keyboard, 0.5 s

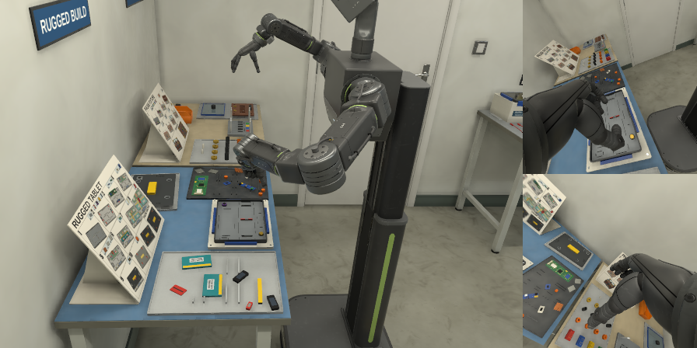R -49 412 1712, 0 100 0, -100 0 -5, 81, tips 13 -10 103, 18 89 104, 3 89 105, -11 90 102, -24 88 86. L 24 643 1198, 32 95 8, 25 0 -97, 27, tips 13 -12 93, 13 -68 93, 5 -36 63, -8 -34 55, -18 -33 50. Base. Camera 875, 1 46 89, 100 -3 0

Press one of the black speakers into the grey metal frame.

L> a8 f42 s47 i2 q29 l2 z12 thumb 0 2 2 index 0 -1 2
